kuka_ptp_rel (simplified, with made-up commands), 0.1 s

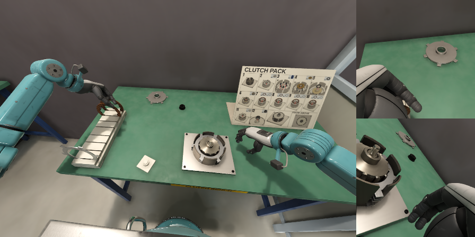R joints 22 61 -31 122 49 -52 15, 445 -246 68, 10 6 -99, 85 52 12, 40, tips 15 19 124, 23 74 125, 7 74 125. L joints 49 51 -22 85 72 -83 41, 544 346 167, -16 -58 -80, -91 -23 34, 11, tips 15 -28 125, 15 -66 126, 6 -43 74. Torso joints 341. Base. Camera 135 8 546, 67 7 -74, 10 -100 0

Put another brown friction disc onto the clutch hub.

R: GRIP(40.1)
L: PTP_REL {A1 -0.19, A2 0.65, A3 0.81, A4 -2.48, A5 0.58, A6 2.26, A7 -6.65}
L: GRIP(11.7)
